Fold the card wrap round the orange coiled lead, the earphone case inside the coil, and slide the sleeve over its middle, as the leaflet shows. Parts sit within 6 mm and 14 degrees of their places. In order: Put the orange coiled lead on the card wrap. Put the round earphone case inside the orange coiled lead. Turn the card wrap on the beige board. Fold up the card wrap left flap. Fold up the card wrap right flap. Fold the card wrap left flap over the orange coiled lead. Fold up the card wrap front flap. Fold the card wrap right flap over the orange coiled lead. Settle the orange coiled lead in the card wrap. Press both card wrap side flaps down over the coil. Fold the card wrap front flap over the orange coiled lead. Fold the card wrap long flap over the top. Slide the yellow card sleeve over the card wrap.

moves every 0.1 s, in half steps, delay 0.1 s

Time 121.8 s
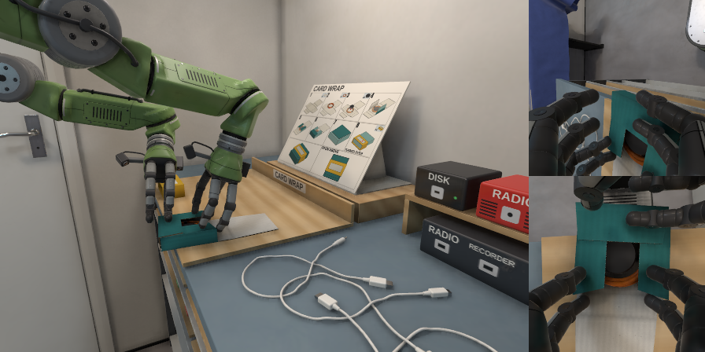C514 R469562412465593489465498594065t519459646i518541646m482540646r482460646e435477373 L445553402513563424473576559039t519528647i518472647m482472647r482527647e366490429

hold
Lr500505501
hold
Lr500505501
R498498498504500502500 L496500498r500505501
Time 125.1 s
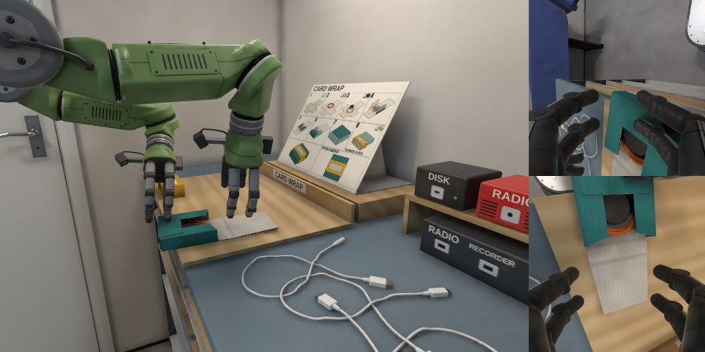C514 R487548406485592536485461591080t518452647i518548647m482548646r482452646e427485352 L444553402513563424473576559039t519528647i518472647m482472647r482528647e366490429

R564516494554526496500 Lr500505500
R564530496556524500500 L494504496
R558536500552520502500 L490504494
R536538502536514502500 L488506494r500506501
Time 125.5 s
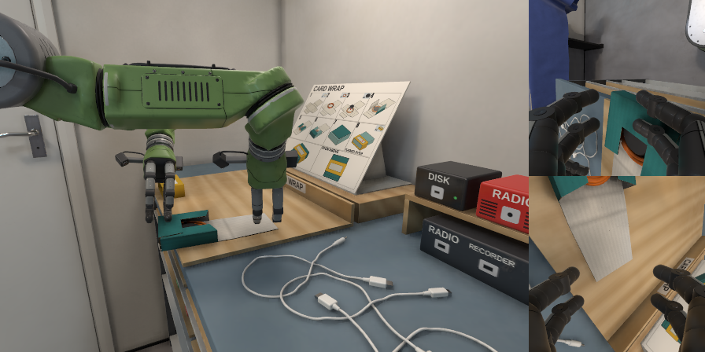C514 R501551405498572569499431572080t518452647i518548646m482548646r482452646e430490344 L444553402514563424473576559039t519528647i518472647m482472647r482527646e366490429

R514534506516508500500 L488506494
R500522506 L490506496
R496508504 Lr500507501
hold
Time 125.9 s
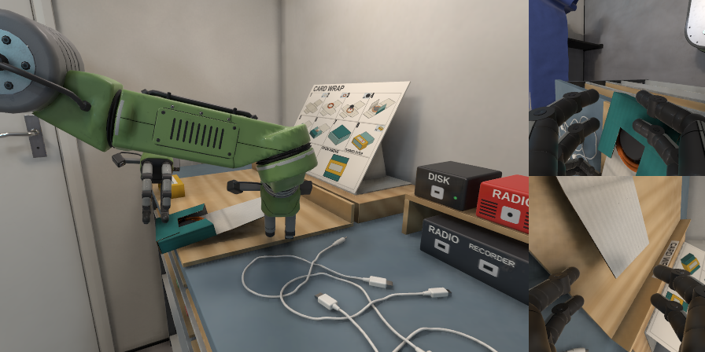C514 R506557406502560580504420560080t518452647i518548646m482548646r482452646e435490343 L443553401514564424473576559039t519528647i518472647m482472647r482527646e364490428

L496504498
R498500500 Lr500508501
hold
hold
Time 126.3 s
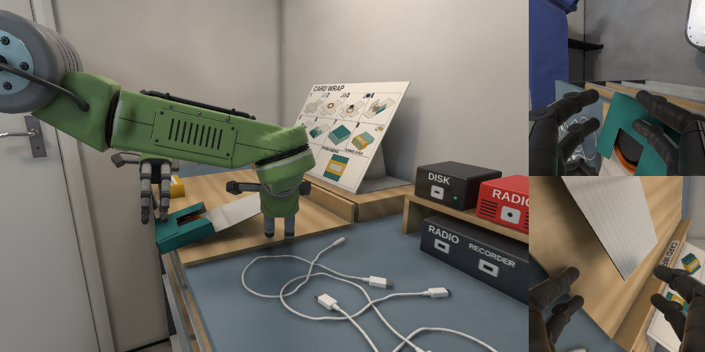C514 R506557406502560580504420560080t518452647i518548646m482548646r482452646e435490343 L443553401514563424473576559039t519528647i518472647m482472647r482527646e364490428

Lr500509501
R496498510
R490498532502498500500
R484498552502496500500
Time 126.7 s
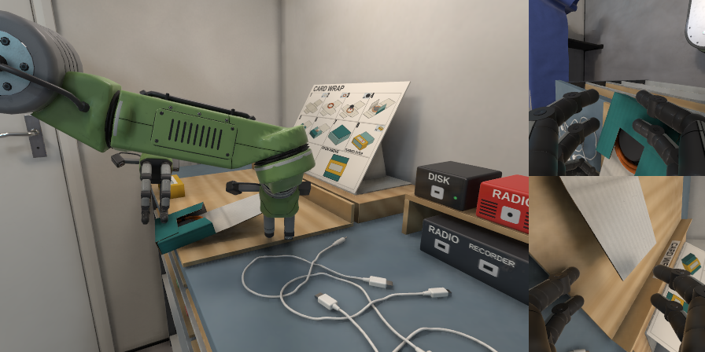C514 R506557407502560580504420560080t518452647i518548646m482548646r482452646e435491343 L443553401514563424473576559039t519528647i518472647m482472647r482527646e364490428

R480498562500494500500 Lr500509501
R478498560
R482498550500496500500
R486496534500496500500 L498504500
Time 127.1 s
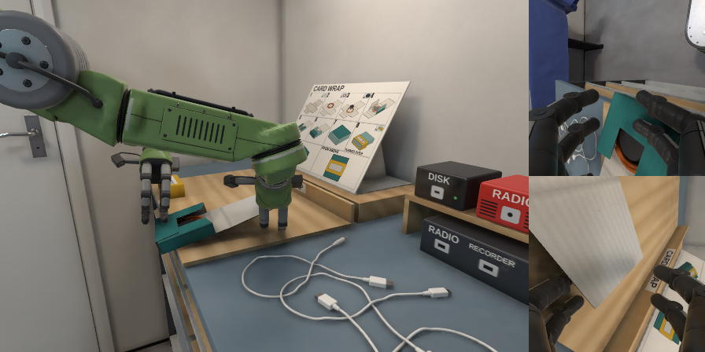C514 R503557419499560580502420560080t518452647i518548646m482548646r482452646e435490348 L443553401514563424473576559039t519528647i518472647m482472647r482527647e364490428

R494492518 L502504500
R496482504500498500500 L506502502r500510501
R492462498500494500500 L508502502
R484446496500490500500 L506502502
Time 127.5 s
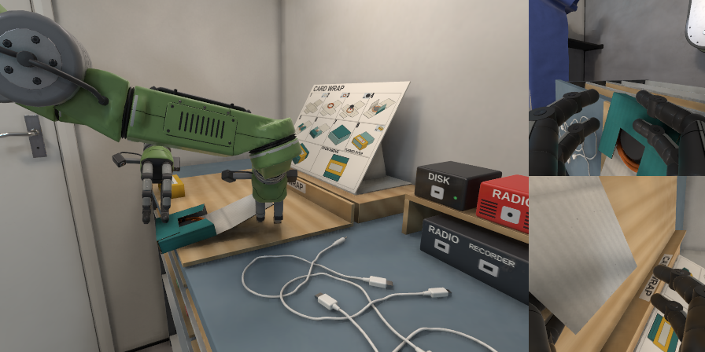C514 R501556423498560580500420560080t518452647i518548646m482548646r482452646e435489350 L443553401513563424473576559039t519528647i518472647m482472647r482527647e365490429

R476440496500486500500
R468442496500482500500
R460448496502480500500t500501500
R452454494502480500500 L502504500
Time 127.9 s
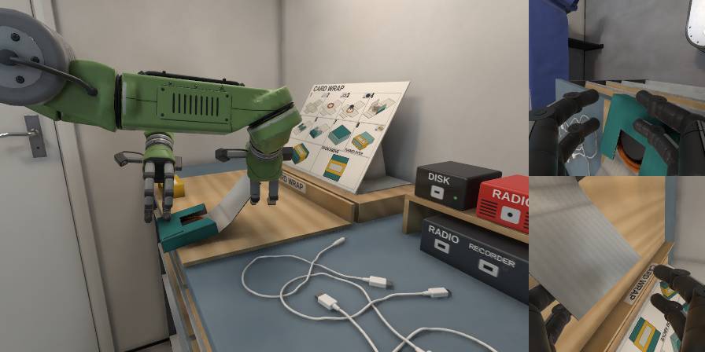C514 R496544422491560579495420560080t518452647i518548646m482548646r482452646e431489349 L444553401513563424472576559039t519528647i518472647m482472647r482528647e366490429

R448460492500478502500
R442466490500478502500
R438474490500476502500
R436484488500474502500
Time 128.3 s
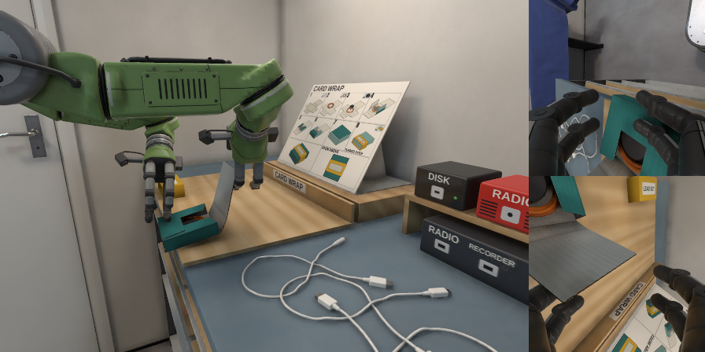C514 R486536421480560578486420558080t518452647i518548646m482548646r482452646e426489348 L444553401513563424472576559039t519528647i518472647m482472647r482528647e366490429

R440494490500474502500
R446504490500478502500
R454510490
R462516490
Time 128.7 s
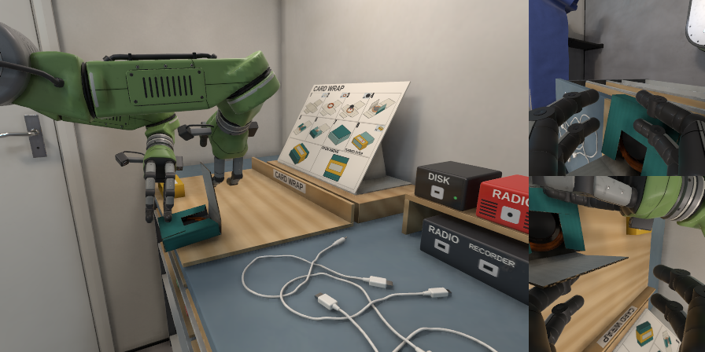C514 R473534419467560573477420555080t518452647i518548646m482548646r482452646e422489347 L445553401514563424473576559039t519528647i518472647m482472647r482528647e366490429

R468522490500504500500 L496504498
R474526490500508500500 L492506496500500492500
R478528492502508500500 L484508494508500470500r500509501
R482528494502510500500 L478512492514500454500
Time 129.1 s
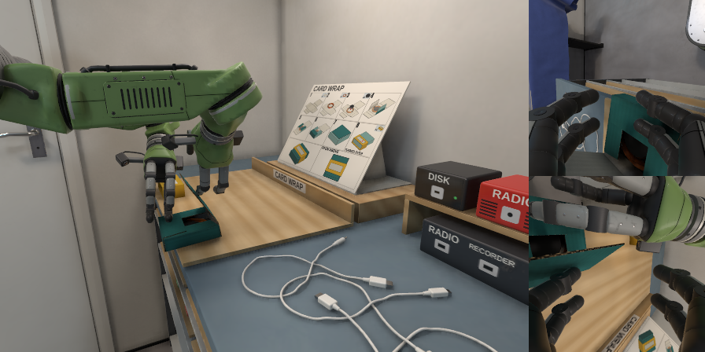C514 R467538417468560573478420556079t518453647i518548646m482548646r482452646e415492344 L445553401515563424474577559039t519528647i518472647m482472647r482529647e365490429

R484528494500510502500t501498499 L474516490516500446500
R488526494500510500500 L474516492516500446500r500508501
R494524496500510500500t501498500 L472516492516500448500r500507501
R498520498500508500500t500497500 L472514492516500450500
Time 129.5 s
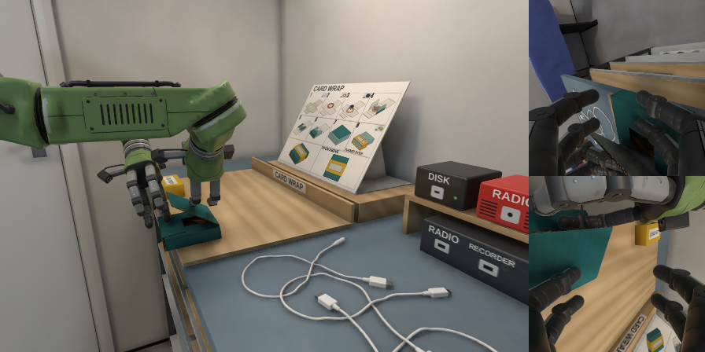C514 R464544416473559576482420557078t519454646i518548646m482548646r482452646e410495342 L440556400537563432502573568039t519528647i518472647m482472647r482529647e347494423

R502516500 L470514490514500450500r500507501
R500512500500502500500t500497500 L472514492514500450500
R498510500 L478516492514498452500r500506501
R496508500t499497501 L486514494512498460500
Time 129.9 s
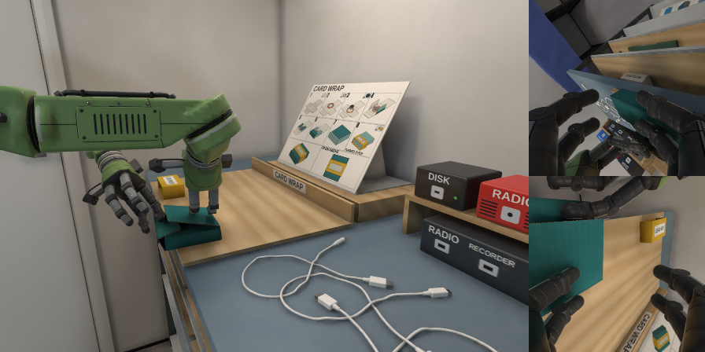C514 R464548415475559577484420557079t519453646i518548646m482548646r482452646e409497342 L435559399558553438527560576039t519528647i518472647m482472647r482530647e332497419

R496508500500496498500 L492508498508498478500r500504501
R498510502500492498500 L498504500502500492500
R498510502500490500500 Lr500502500
R498510502500492502500
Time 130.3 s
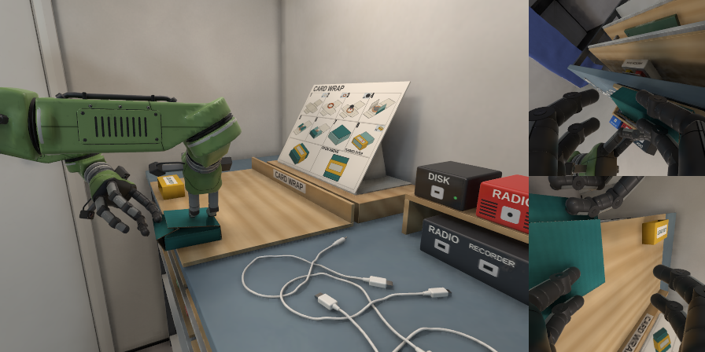C514 R464549415474560576482420557079t518453647i518548646m482548646r482452646e410497342 L434561398568545441536549579039t519528647i518472647m482472647r482532648e327499417

Lr500500499
R496504500502498500500 Lr500498499
Lr500497499
Rt500495500 L498498500r500497500
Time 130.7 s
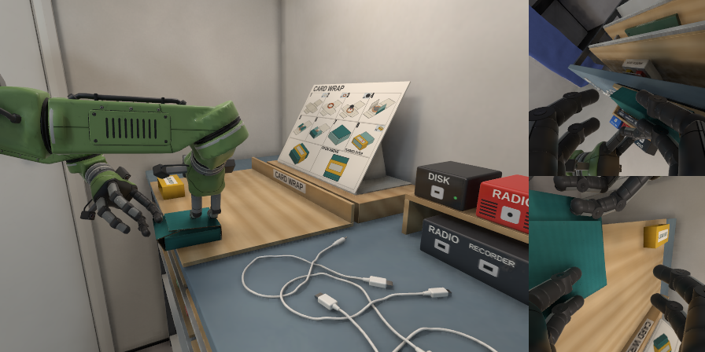C514 R464550415471560575481420556078t518454647i518548646m482548646r482452646e412496343 L434561398567544441537549579039t519528647i518472647m482472647r482532647e327499417

Lr500497500
hold
Rt500494499
L496498498504500492500
L494496498508500482500
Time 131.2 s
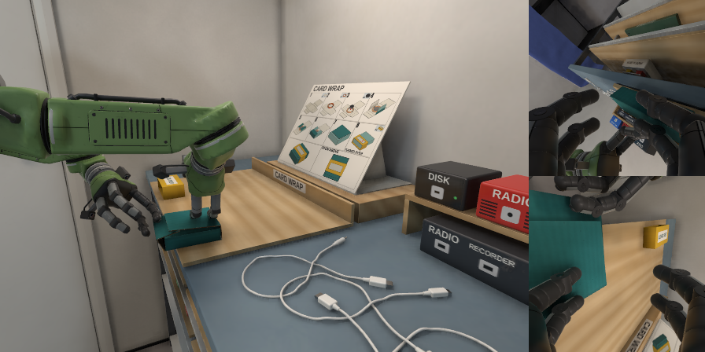C514 R464550416470559575480420556078t518454646i518548646m482548646r482452646e412496343 L434561398568544441537549579039t519528647i518472647m482472647r482528647e327499417

Rt500493500 L498496500508500480500
L506496502506500486500
L514494504502500492500
Rt501493500 L516492506
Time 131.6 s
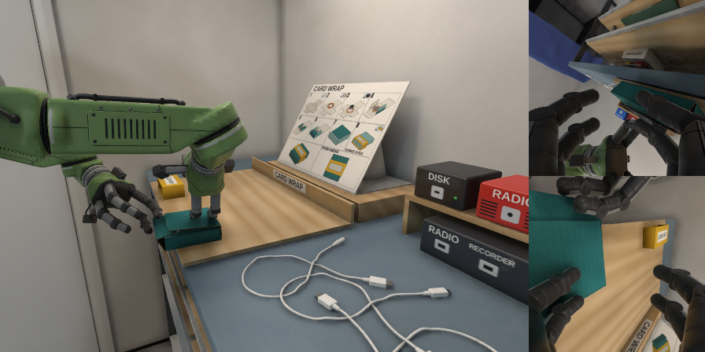C514 R464550416471559575480419556079t518453646i518548646m482548646r482452646e412496343 L435560398572539443542540581039t519528647i518472647m482472647r482528647e326500417

L516492508
L514492506
L506496502
Rt500494500
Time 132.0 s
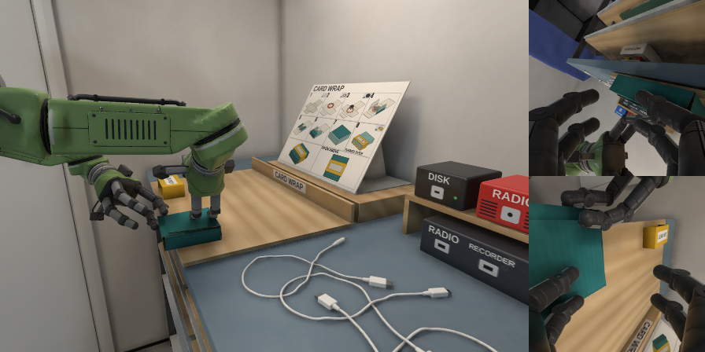C514 R464550416471559575481419556080t519452646i518548646m482548646r482452646e412496343 L438559399573539443542540581039t519527646i518472647m482472647r482528647e328500417

L488496496
Rt499494500 L476496490t499502501
L476498490t499501500
L488498494
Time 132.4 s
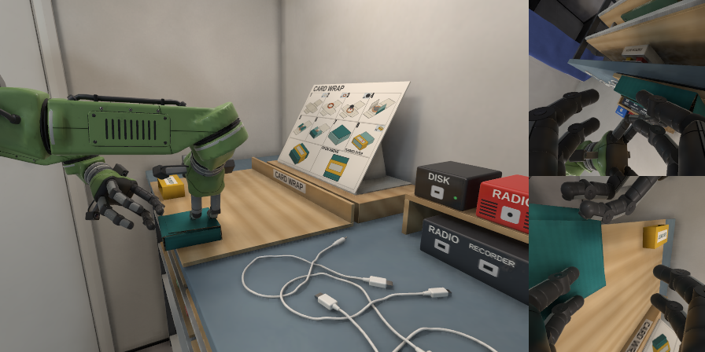C514 R464550416471559575481419556080t519452646i518548646m482548646r482452646e412496343 L435559398573539443542540581040t518528647i518472647m482472647r482528647e326500417

hold
Rt500495500
L500500500502498500500t501501500i500498500m500498500r500502500
R498500500 L496504496508492518500t501507500i500492500m500492500r500507500
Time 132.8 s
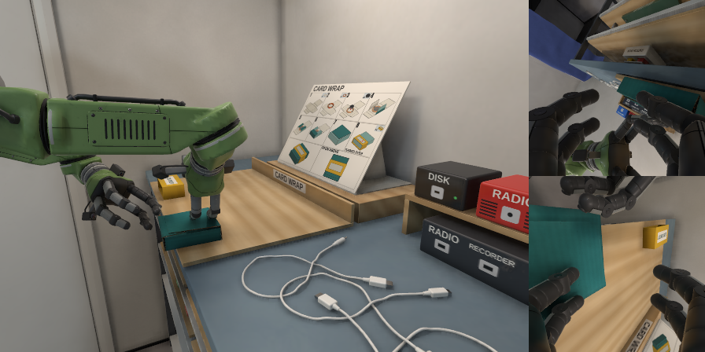C514 R464550416471559575481419556080t518452647i518548646m482548646r482452646e412496343 L434558398573539443542540581040t518528646i518472647m482472647r482528647e325499416

L492508492514486540500t500512500i500487500m500487500r500513500
R498498500 L490508490520478552500t500516500i500483500m500483500r500516500
R498498498 L490508490524474552500t500517500i500482500m500482500r500518500
Rt500496500 L492506490524472550500t500517500i500482500m500482500r500518500
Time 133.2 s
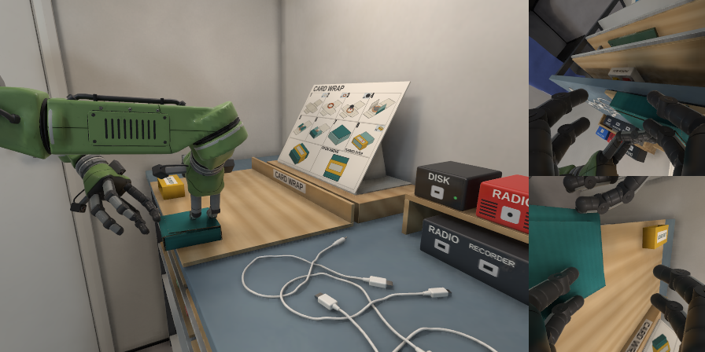C514 R464550416470559575481419556081t518451647i518548646m482548646r482452646e412496343 L433561397564563457521540589070t518543647i518458647m482458647r482542647e322494420

L492510492526468548500t500517500i500482500m500482500r500521500e540478528
Rt501497500 L494512492528466548500t500514500i500482499m500482499r500524498e552504520
Rt501498500 L494510492530464544500t500517500i500482499m500482499r500519499e568510506
L494510492534462542500t500515498i500485497m500485497r500514497e584502491
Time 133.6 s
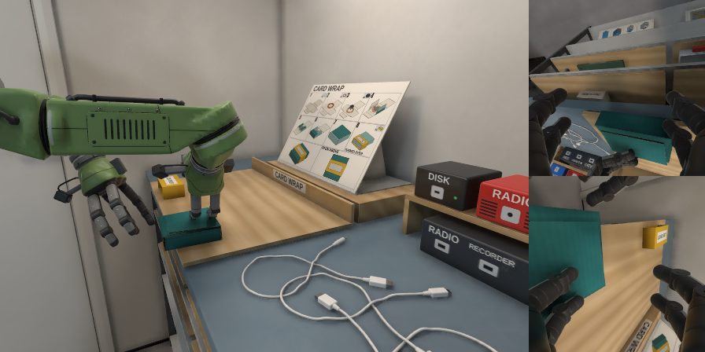C514 R464550416471559575480419556081t519451647i518548646m482548646r482452646e412497343 L432563395545588483489524596114t518564647i518435647m482435647r482568647e330489426

Rt500498500 L494512492534462540500t500509498i500491498m500491498r500507498e594498475
L496508494524474528500t500505498
Rt500498500 L496504498512488512500
hold
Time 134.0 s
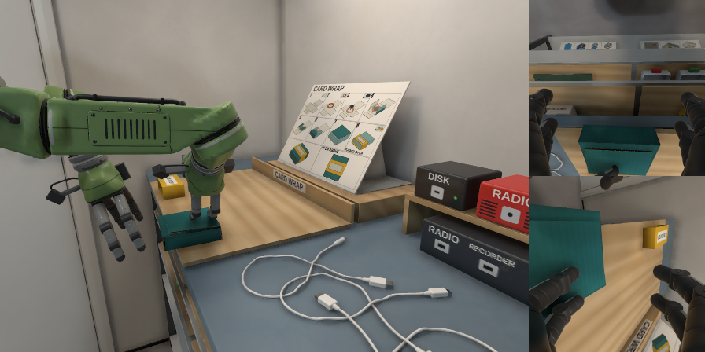C514 R464550415470559575481419556080t519452647i518548646m482548646r482452646e412496343 L431566394526596509466501594126t518578645i518422645m482422645r482577645e345489423

Rt500498499 L496500502
hold
hold
hold
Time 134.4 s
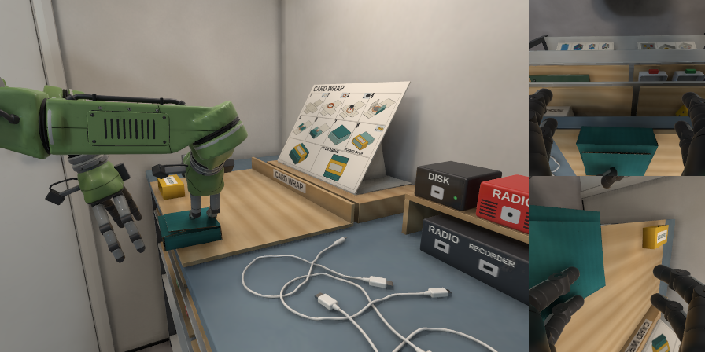C514 R464550416470559575480419556080t519452646i518548646m482548646r482452646e412496343 L431566394525596509465500594126t518579644i518422645m482422645r482578644e346489422

L522506510506500488500
L544510520510500478500
Rt499498501 L550508522508500482500
L544502518
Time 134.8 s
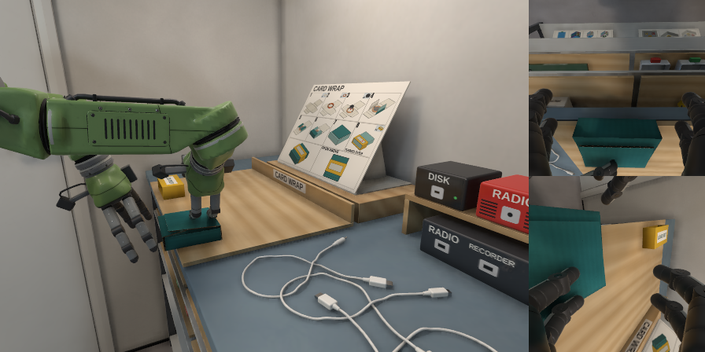C514 R464550415470559575480419556080t519452646i518548646m482548646r482452646e412496343 L437568397534593513465499594126t518579644i518422645m482422645r482578644e347490422

Rt499499501 L534500510
L524500504
L514498496
Rt500498500 L506498490
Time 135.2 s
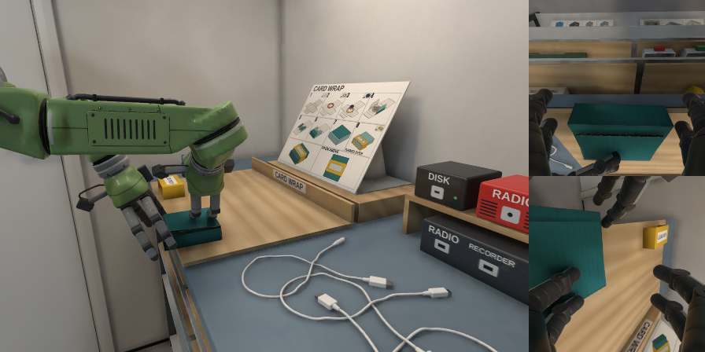C514 R464550415470559575481419556079t518453647i518548646m482548646r482452646e412496343 L444568399535592514465499594126t518579644i518422645m482422645r482578644e352491420

L500498488
L500498490
hold
Rt501498499 L498500500
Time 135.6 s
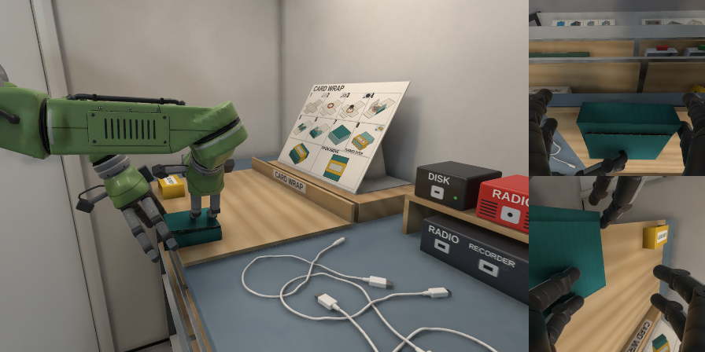C514 R464550415470559575481419556079t518453647i518548646m482548646r482452646e412496343 L445568396535592514465499594126t518579644i518422645m482422645r482578644e353491419

L494498510
L488498516
Rt500497500 L488498514
hold
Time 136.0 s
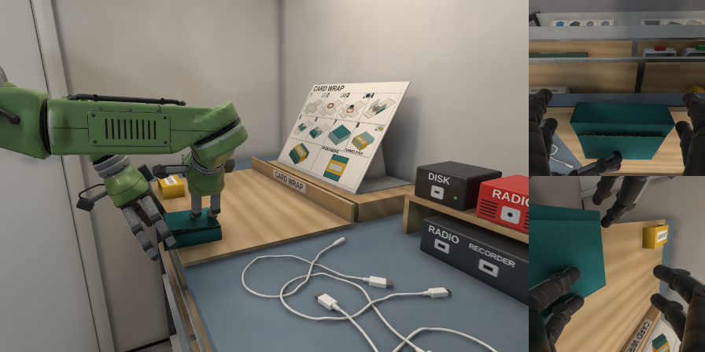C514 R464550416470559575480419556079t519453646i518548646m482548646r482452646e412496343 L444568399535592514465499594126t518579644i518422645m482422645r482578644e352491420

hold
hold
L482472496498500502500
L464446500496500506500
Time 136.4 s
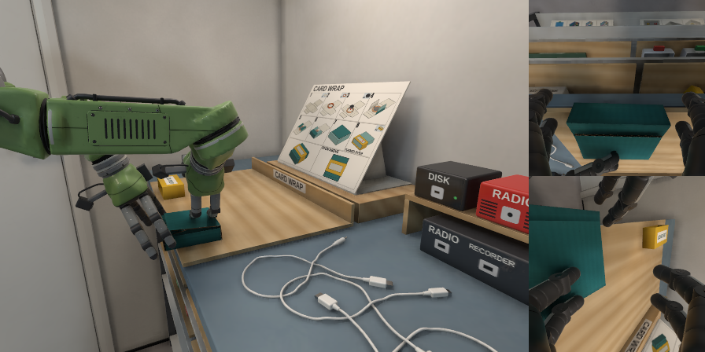C514 R464550416470559575480419556079t518453646i518548646m482548646r482452646e412496343 L443567399535593514465499594126t518579644i518422645m482422645r482578644e351491420

L456442532496500510500
L458452568496500514500
L459460588494498514500
L463464596494498514500e468490502
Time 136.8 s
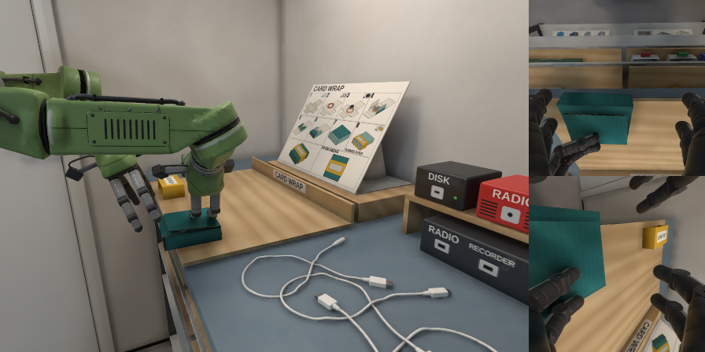C514 R464550415470559575480419556080t518452646i518548646m482548646r482452646e412496343 L435556407529595510465500594126t518578644i518422645m482422645r482578644e344487423

L469470602496500514500e480496494
L473474608496500514500e498496490
L481478614496498516500e518494492
L487484618496498516500
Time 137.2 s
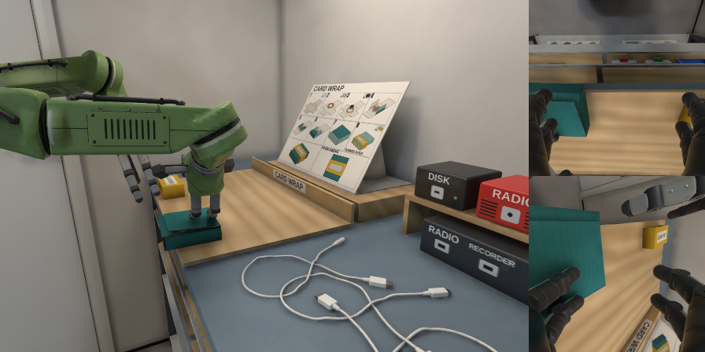C514 R464550416470559575480419556080t519452646i518548646m482548646r482452646e412497343 L429550428520598506465501594126t518578644i518422645m482422645r482578644e339485423

Rt500497501 L493488620496500516500
L495490622496500516500
L497492622496498516500
L497492622496498516500
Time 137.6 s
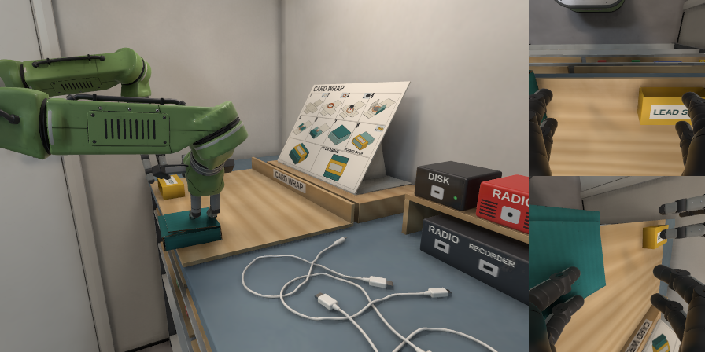C514 R464550415470559575481419556080t519452647i518548646m482548646r482452646e412496343 L428547453509600502465502593126t518578644i518422645m482422645r482578644e349484424

L497492620496498516500
L497492612496500514500
Rt500498499 L498494572498500508500
L498496528
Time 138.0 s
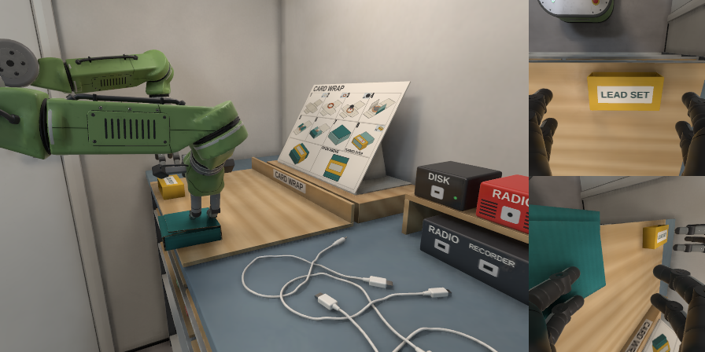C514 R464550416470559575481420556080t519452647i518548646m482548646r482452646e412496343 L428546476499600497464502593126t518579644i518422645m482422645r482578644e364482435

hold
L496496498
hold
hold
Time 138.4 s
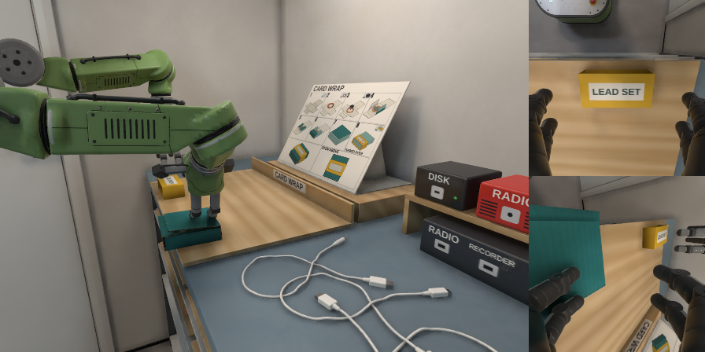C514 R464550416471559575480419556080t519452646i518548646m482548646r482452646e411496343 L427546478498600498464501593126t518578644i518422645m482422645r482578644e365482437

hold
L500532500500498500500
Rt499497500 L498564498500496500500
L496576498
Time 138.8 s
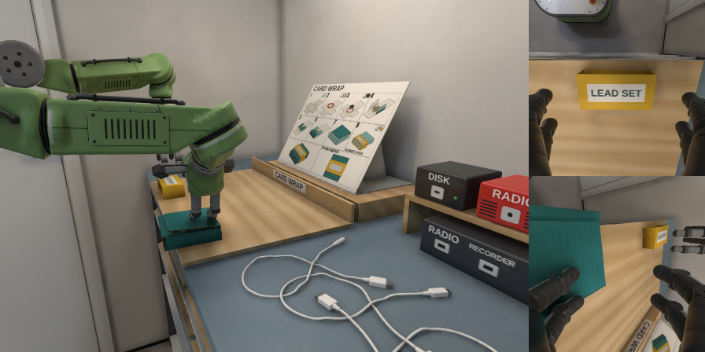C514 R464550416470559575481419556080t519452646i518548646m482548646r482452646e411496343 L428550478498600498463501593126t518578644i518422645m482422645r482578644e365483437

L498570498
L498558498
L498544498
L498524500
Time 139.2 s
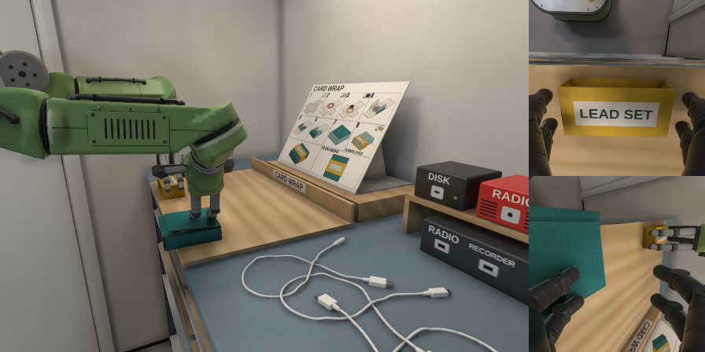C514 R464550416470559575481419556080t518452646i518548646m482548646r482452646e411496343 L428564478498600498462501593126t518578644i518422645m482422645r482578644e366488437

Rt500498501 L498508500
hold
hold
hold
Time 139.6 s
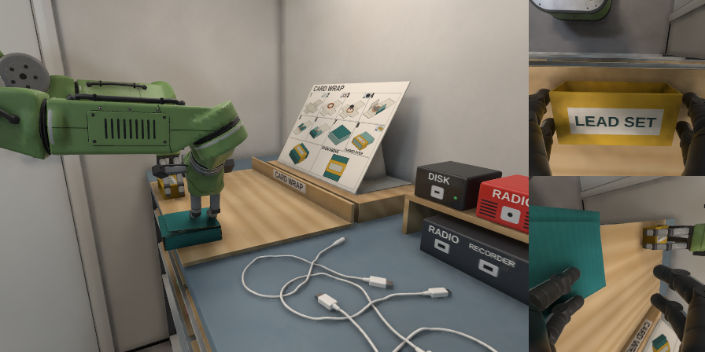C514 R464550415470559575481419556080t518452647i518548646m482548646r482452646e411496343 L427566478498600498462501593126t518578644i518422645m482422645r482578644e366489437

Rt501498500 Lt500490502i500505502m500506502r500496502
hold
Lr500496502
Lt500501501i500505501m500505501r500496501
Rt500497499 Li500506500m500506500r500494500
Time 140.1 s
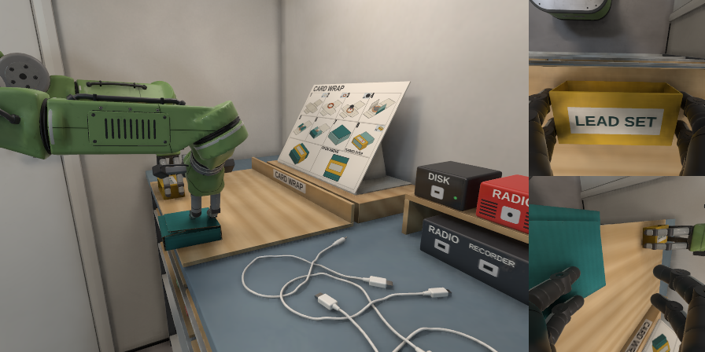C514 R464550416470559575480419556080t519452647i518548646m482548646r482452646e412496343 L428566478498600498462501593126t518569646i518426646m482427646r482575646e366489437

Lt500497500i500505500r500494500
Lt500496500i500504500m500504500r500495500
Li500505500m500505500r500494500
Lt500501500i500503501m500503501r500497501
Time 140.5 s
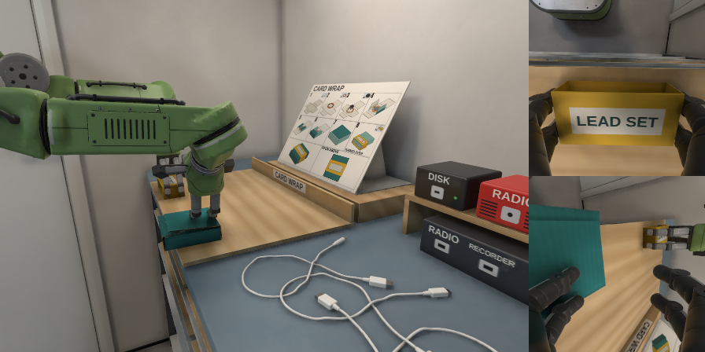C514 R464550416470559575480419556080t519452646i518548646m482548646r482452646e411496343 L427566478498600498462501593119t518568647i518433646m482433646r482568646e366489437

Rt499498500 Lt500496501i500508502m500508502r500492502
Lt500493502i500511503m500512503r500487503
hold
Lr500488503
L498492498
L498480498
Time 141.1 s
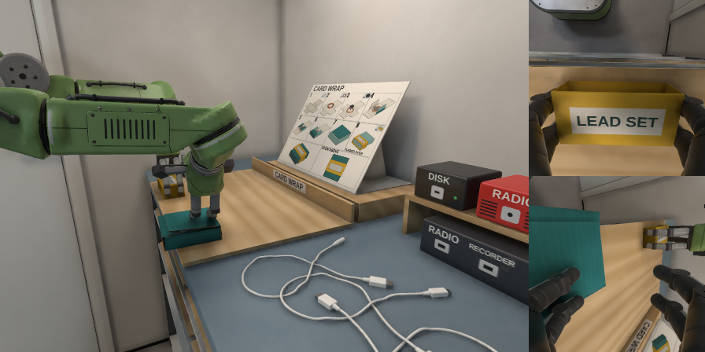C514 R464550416470559575481419556080t518452646i518548646m482548646r482452646e411496343 L427566478498600498462501593117t518568647i518434647m482434647r482567646e366489437

L500462492
L498442482
L496444456
R498498500500500498500t500498500 L495466418500502502500
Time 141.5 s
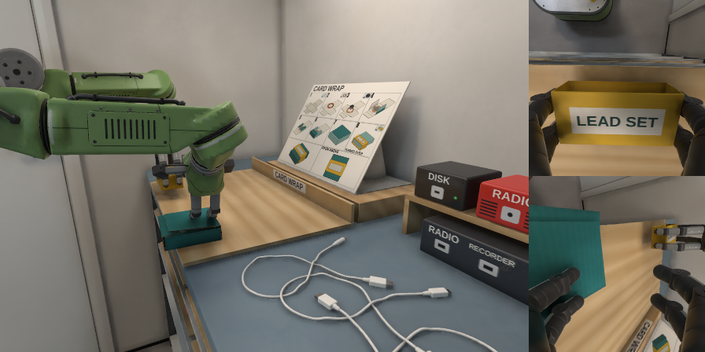C514 R464550416470559575481419556080t518452646i518548646m482548646r482452646e411496343 L427557475499600498462501593117t518568647i518434647m482434647r482567647e365486436

L493488392
L493496382498504500500
Rt501498501 L493500382498504498500
L495506382500502496500
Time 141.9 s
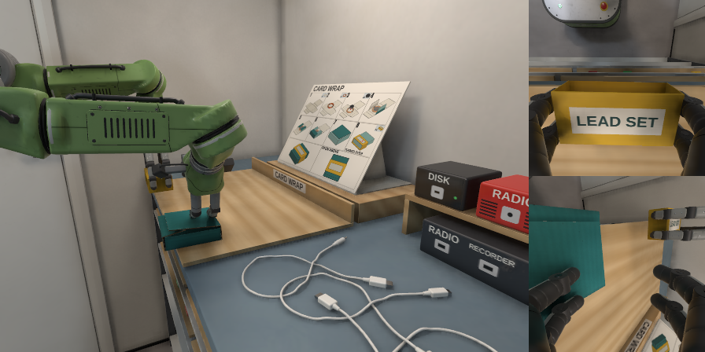C514 R464550416471560575480420556080t518452646i518548646m482548646r482452646e411496343 L426554454498600499464500593117t518568647i518434647m482434647r482567647e357485428

L497512384502500494500
L499514384502500490500
Rt500498500 L501518384502502486500
L503518384504502484500
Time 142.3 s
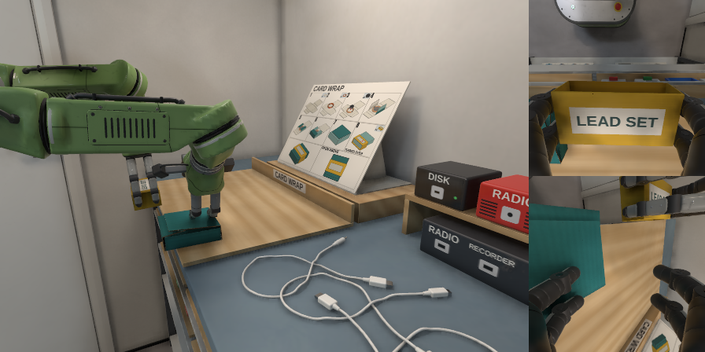C514 R464550416471560575480420556080t519452647i518548646m482548646r482452646e411496343 L426556430504600502464500593117t518568647i518434647m482434647r482567647e348485423

L503522388504500484500
Rt500498499 L507526396504500482500
L511534412506500480500
L518540430506500478500
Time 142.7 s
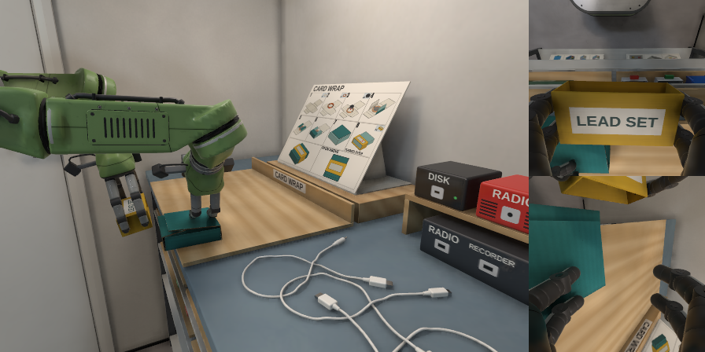C514 R464550416471560575480420556080t519452647i518548646m482548646r482452646e411496343 L427561408515599506465499594117t518568647i518434647m482434647r482567647e343486423

L520544442506500478500
Rt499498500 L520544448508502476500
L516534458506502480500
L506518478
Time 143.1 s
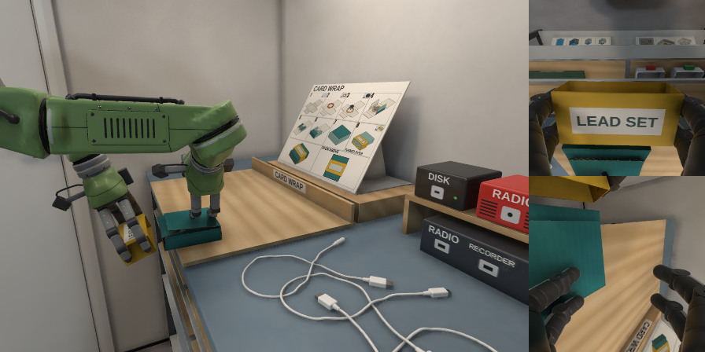C514 R464550416471560575480420556079t518453646i518548646m482548646r482452646e411496343 L432570397530595512465499594117t518568647i518434647m482434647r482567647e345491423

hold
hold
hold
hold
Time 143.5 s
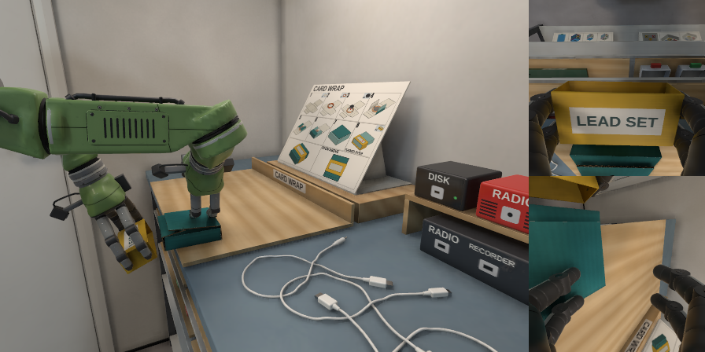C514 R464550416471560575480420556079t518453646i518548646m482548646r482452646e411496343 L433572395532594512465500594117t518568647i518434647m482434647r482567647e346492423

L512500504
L524500510500498500500
Rt501498501 L528498512
L524496510
